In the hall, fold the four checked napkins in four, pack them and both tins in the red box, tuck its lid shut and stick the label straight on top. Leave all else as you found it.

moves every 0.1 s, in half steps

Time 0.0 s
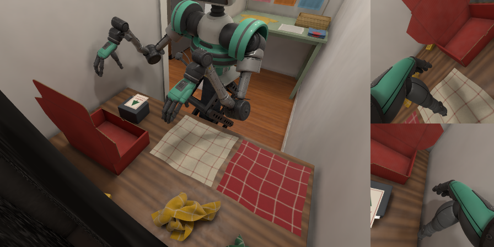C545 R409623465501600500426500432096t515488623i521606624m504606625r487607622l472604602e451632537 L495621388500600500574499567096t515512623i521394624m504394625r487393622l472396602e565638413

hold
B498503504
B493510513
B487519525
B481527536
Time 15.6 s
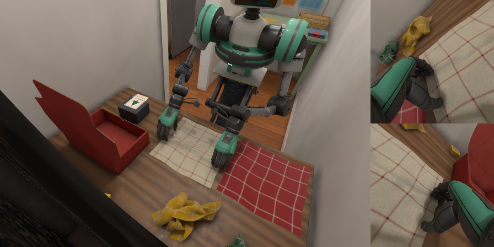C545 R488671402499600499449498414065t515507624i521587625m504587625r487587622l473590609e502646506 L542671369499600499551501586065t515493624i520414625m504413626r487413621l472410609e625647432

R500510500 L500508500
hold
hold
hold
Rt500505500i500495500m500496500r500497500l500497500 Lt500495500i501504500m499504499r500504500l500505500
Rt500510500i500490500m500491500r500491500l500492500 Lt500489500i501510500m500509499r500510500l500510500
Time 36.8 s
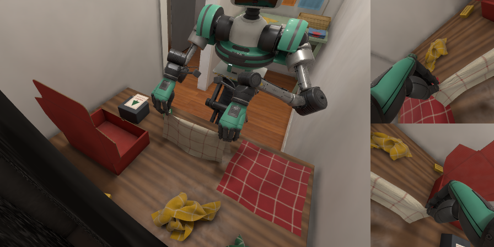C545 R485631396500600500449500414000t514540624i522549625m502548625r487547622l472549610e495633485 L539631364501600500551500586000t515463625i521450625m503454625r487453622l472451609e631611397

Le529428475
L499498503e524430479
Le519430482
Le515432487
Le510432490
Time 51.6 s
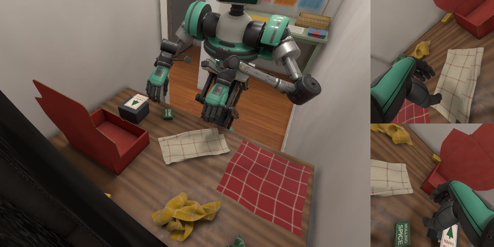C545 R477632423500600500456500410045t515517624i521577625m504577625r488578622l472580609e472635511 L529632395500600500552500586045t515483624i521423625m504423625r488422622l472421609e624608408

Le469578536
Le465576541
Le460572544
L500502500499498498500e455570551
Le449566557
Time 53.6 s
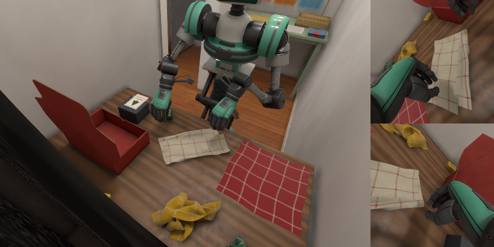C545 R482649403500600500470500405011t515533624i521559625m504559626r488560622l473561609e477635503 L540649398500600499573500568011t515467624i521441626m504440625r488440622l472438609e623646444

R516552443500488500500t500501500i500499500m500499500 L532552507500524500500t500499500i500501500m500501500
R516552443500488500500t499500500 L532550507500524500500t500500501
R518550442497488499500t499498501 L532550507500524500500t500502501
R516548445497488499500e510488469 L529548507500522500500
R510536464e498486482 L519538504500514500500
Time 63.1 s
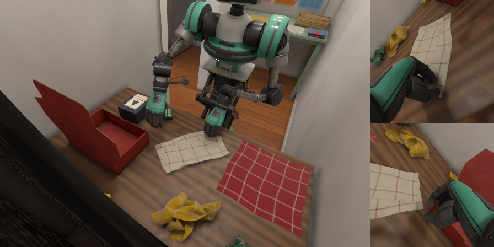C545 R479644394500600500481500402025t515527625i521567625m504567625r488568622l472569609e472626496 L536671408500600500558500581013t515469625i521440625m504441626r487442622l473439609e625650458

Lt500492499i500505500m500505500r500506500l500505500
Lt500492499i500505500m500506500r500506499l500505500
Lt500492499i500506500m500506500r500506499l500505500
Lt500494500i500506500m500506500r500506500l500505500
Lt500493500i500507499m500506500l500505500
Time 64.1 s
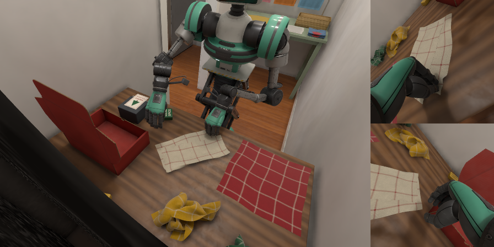C545 R479644393500600500481500402025t515527625i521567625m504567625r488568622l472569609e472626496 L536671408500600499558500581000t515463626i521449626m503450626r487453622l472451609e625650458

Lm501505498
Lt502480493i499510496m501506497
L504498499t503470488i498515494m501509496
L506490498t505461481i498521490m501511494
L506482498
L504480499
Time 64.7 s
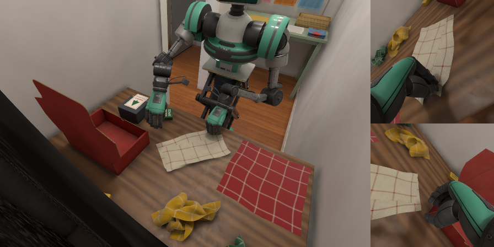C545 R479644393500600500481500402025t515527625i521567625m504567625r488568622l472569609e472626496 L537669408500600499558500581000t515462626i520449626m502451626r487453622l472451609e625650458

L506480501t505461480
L506480498
L506480498
L504484499
L503490501
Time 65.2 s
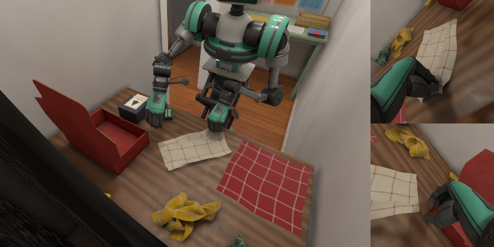C545 R479644393500600500481500402025t515527625i521567625m504567625r488568622l472569609e472626496 L538664407500600499558500581000t515462626i521449626m502451626r487453622l472451609e625650457

hold
hold
hold
hold
hold
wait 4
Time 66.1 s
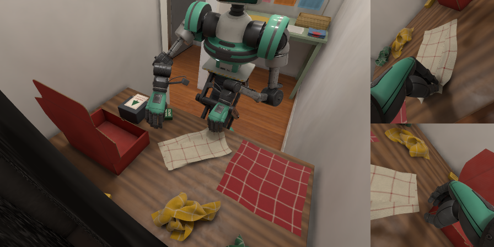C545 R479644393500600500481500402025t515527625i521567625m504567625r488568622l472569609e472626496 L538664407500600499558500581000t515462626i521449626m502451626r487453622l472451609e624650457

hold
hold
hold
hold
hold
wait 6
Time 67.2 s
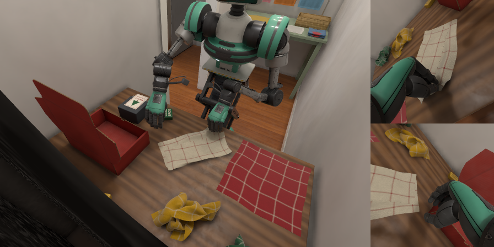C545 R479644393500600500481500402025t515527625i521567625m504567625r488568622l472569609e472626496 L538664407500600499558500581000t515462626i521449626m502451626r487453622l472451609e624650457

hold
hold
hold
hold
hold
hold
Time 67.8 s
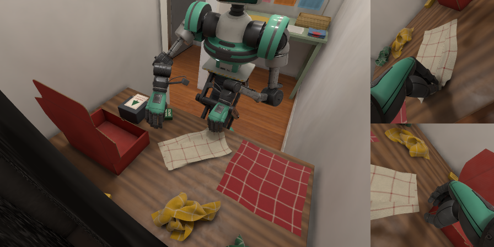C545 R479644393500600500481500402025t515527625i521567625m504567625r488568622l472569609e472626496 L538664407500600499558500581000t515462626i521449626m502451626r487453622l472451609e624650457

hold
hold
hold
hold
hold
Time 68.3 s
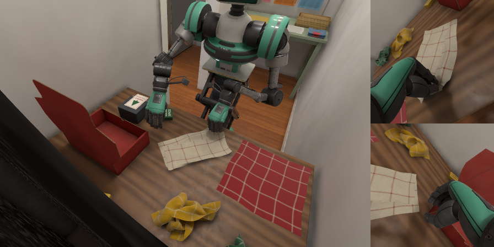C545 R479644393500600500481500402025t515527625i521567625m504567625r488568622l472569609e472626496 L538664407500600499558500581000t515462626i521449626m502451626r487453622l472451609e624650457

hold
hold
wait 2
R506504498500510500500 L514496495
R512510499500522500500 L528494491
R516514499500528500500 L534494489
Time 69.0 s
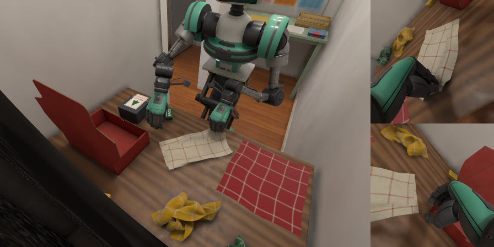C545 R480645393500600500474500403025t515527625i521567625m504567625r488568622l472569609e473627495 L541664406501600499558500581000t515462626i521449626m502451626r487453622l472451609e627650457

R517514496498530501500 L532496490
R517514496498530501500 L532494490
R515514497500528500500 L532494490
R515514497502528499500 L531494488
R515514497500528500500 L531496488
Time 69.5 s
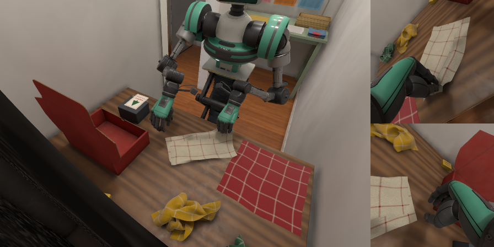C545 R484649392500600500449500414025t515527625i521567625m504567625r488568622l472569609e479629493 L549662404500600499558500581000t515462626i521449626m502451626r487453622l472451609e633648458

R515512497500528500500e510496486 L532496490
R513512498501526502500e500488486 L532494490
R508506497501516502500e498490489 L520496494
R503502498500506500500e499496496
hold
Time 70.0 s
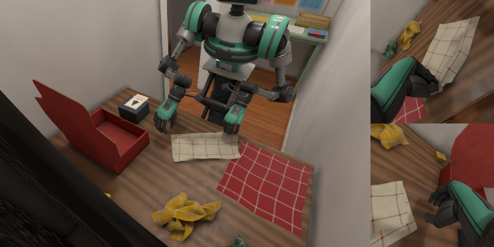C545 R487652392500600500435500424025t515527625i521567625m504567625r488568622l472569609e480628490 L555662402500600500558500581000t515462626i521449626m502451626r487453622l472451609e638647458

R498500501
hold
hold
hold
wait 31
R508514509500516500500
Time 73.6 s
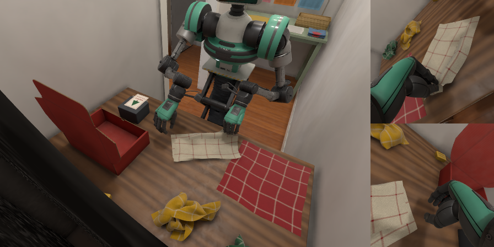C545 R486652392500600500435500424025t515527625i521567625m504567625r488568622l472569609e480628490 L555662402500600500558500581000t515462626i521449626m502451626r487453622l472451609e638647458

R517528518500532500500
R522536521500538500500
R522534521500538500500
R520536522500538500500 L500498500
R520534522500538500500
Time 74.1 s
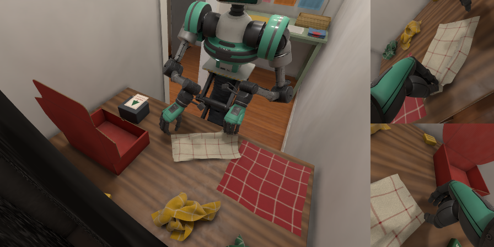C545 R491660397500600499414500448025t515527625i521567625m504567625r488568622l472569609e487633490 L555662402500600500558500581000t515462626i521449626m502451626r487453622l472451609e638647458

R520536522501538502500
R520534518501534502500
R513528513500522500500
R505520504
R500516500
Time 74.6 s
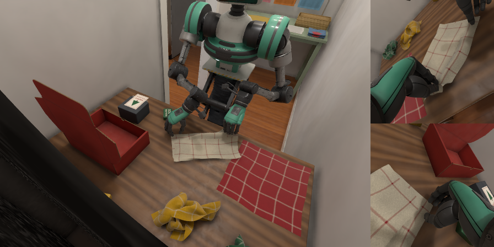C545 R495668401500600499404500470025t515527625i521567625m504567625r488568622l472569609e494636489 L555661402500600500558500581000t515462626i521449626m502451626r487453622l472451609e638647458

R500516500
R498514501
R500514500
R500508500
hold
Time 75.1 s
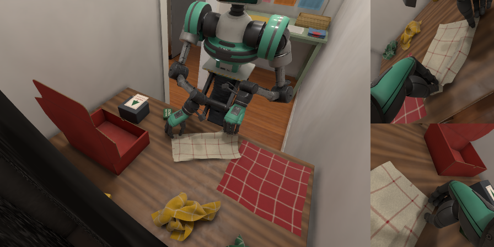C545 R495671401500600499405500470025t515527625i521567625m504567625r488568622l472569609e494636490 L555661402500600500558500581000t515462626i521449626m502451626r487453622l472451609e638647458

hold
hold
hold
hold
Rt501499500
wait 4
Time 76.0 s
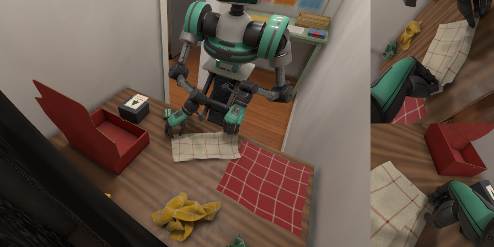C545 R495671401500600499405500470025t515527624i521567625m504567625r488568622l472569609e494636490 L555661402500600500558500581000t515462626i521449626m502451625r487453622l472451609e638647458

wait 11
Rt502499500
hold
hold
hold
hold
hold
Rt501499501
hold
hold
hold
hold
hold
hold
hold
hold
Rt500504500i500496500m500497500r500496500l500496500
Rt500506500i500495500m500496500r500494500l500495500
Ri500495500m500496500l500495500
Rt500506499i500495500m500495500r500494500l501495500
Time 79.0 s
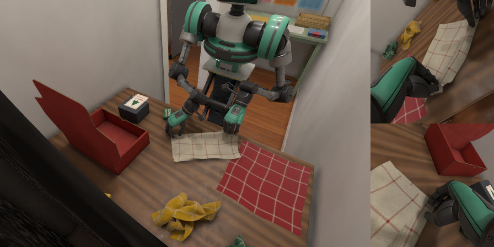C545 R495671401500600499405500470017t515530625i521562625m504563625r488562622l472564609e494636490 L555661402500600500558500581000t515462626i521449626m502451625r487453622l472451609e638647458

Rt500506499i500495500m500496500r500494500l501495500
Rt500505500i500495500m500495500r500494500l500495500
Rt500504500i500495500m500495500r500494500l500495500
Rt500505500i500494500m500495500r500494500l500495500
Rt500506500i500494500m500495500r500494500l500495500
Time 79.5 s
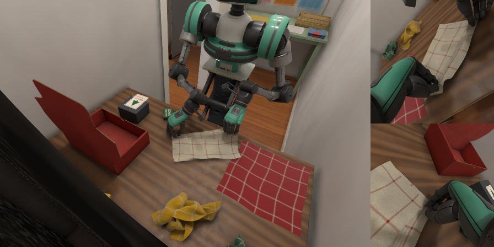C545 R495671401500600499405500470006t515535625i521555626m504556626r488553622l472556609e494636490 L555661402500600500558500581000t515462626i521449626m502451625r487453622l472451609e638647458

Rt500507500i500494499m500494500r500494499l500495500
Rt500503499i500494498m500494499l500495500
Rt500501499m500494500l500496500
Rt500508498i500498500m501500500
Rt501513497i499497499m501500499
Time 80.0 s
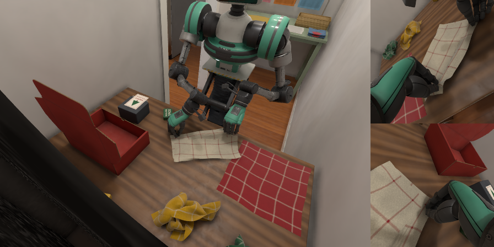C545 R495671400500600499405500470000t515537625i521549625m504548625r488547621l472549609e494636490 L555661402500600500558500581000t515462626i521449626m502451626r487453622l472451609e638647458

Rt501515495i499495498
Rt501513496m500499499
hold
hold
R497496502t502515495i499492497m500498499
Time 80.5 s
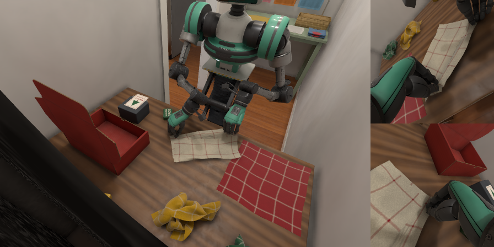C545 R495671401500600499405500470000t514541625i521550625m504549625r488547621l472549609e495636490 L555661402500600500558500581000t515462626i521449626m502451626r487453622l472451609e638647458

R498488504t503525489i499487494m500495497
R499480503t505532483i498481491m501492496
R501478502t505531483
R501478502i495485493e491490494
R501478502i497484492
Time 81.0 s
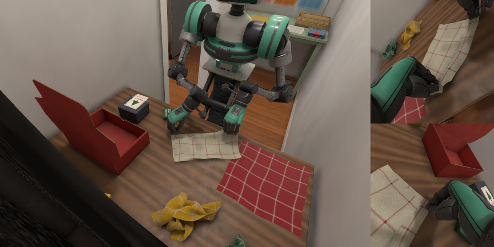C545 R495666401500600499405500470000t513549622i522548625m505551626r488547621l472549609e493635489 L555661402500600500558500581000t515462626i521449626m502451625r487453622l472451609e638647458

R501478502t504516492i498490495m500493496r500504500l500504500
R502480503t503506498i498496498m499496498
R501486502t505519491i498489495m500492496
Rt505522489i498486494m500491496
Rt505520490i498487494m501492496
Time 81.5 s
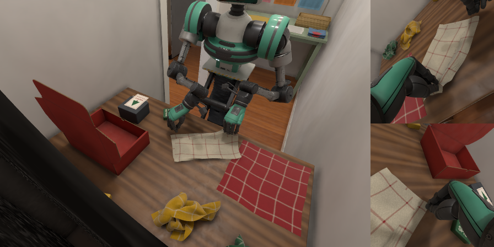C545 R495663402500600499405500470000t512550622i521548625m503552626r488551621l472553609e493634489 L555661402500600500558500581000t515462626i521449626m502451625r487453622l472451609e638646458

Rt504514494i498491496m501493497
Rt505513494i499492496
Rt505516492i498491495
Ri498490495m500492496
Rt505520490i498488494m501491495
Rt506521489i499487494
hold
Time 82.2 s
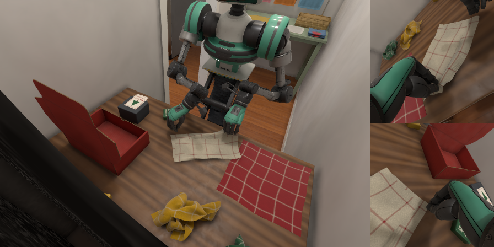C545 R495663402500600499405500470000t511550622i519548624m504553626r488551621l472553609e493634489 L555661402500600500558500581000t515462626i521449626m502451625r487453622l472451609e638646458

Rt507524487i500486493m501489494
hold
Ri500486493m500488494
Rt506524487
Rt506523487
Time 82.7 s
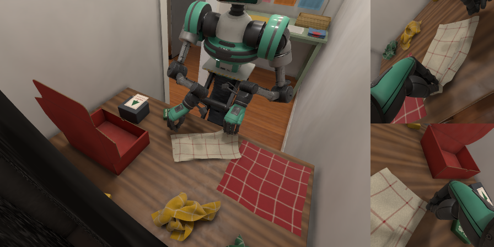C545 R495663402500600499405500470000t511551621i520547624m503553626r488551621l472553609e493634489 L555661402500600500558500581000t515462626i521449626m502451625r487453622l472451609e638646458

Rt506520490i499488495m502489495
Rt507519490i499489495m502490495
Rt506517491i499489495
Rt506516492i500490495m500490495
Rt507518491i501489495
Rt508519491i501489495m501489495
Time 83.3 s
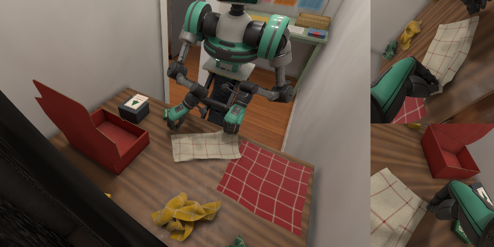C545 R495663402500600499405500470000t510550621i518547624m502554627r488551621l472553609e493634489 L555661402500600500558500581000t515462626i521449626m502451625r487453622l472451609e638646458

Rt507518491
Rt508516492i502491496m503490495
Rt508515493i502492496
Rt507516493i501491496m502490495
Rt507521489i498489495m501488494
hold
